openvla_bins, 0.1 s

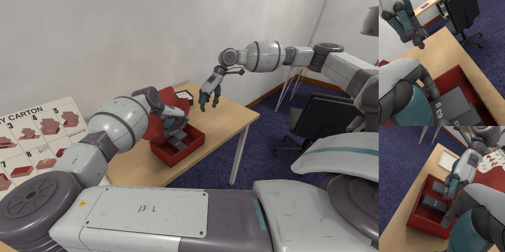R 100 -100 907, 0 78 62, -83 35 -44, 30, tips 22 23 153, 22 93 155, 9 54 93. L -63 30 847, 1 79 62, -71 44 -55, 25, tips 24 -27 134, 25 -88 135, 9 -56 79. Base. Camera 1480, -1 -78 -62

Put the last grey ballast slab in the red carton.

128 128 128 128 128 128 65 128 128 128 128 128 128 128 128 128 129 139 137 128 128 128 21 128 128 128 128 128 128 128 128 128 128 128 128
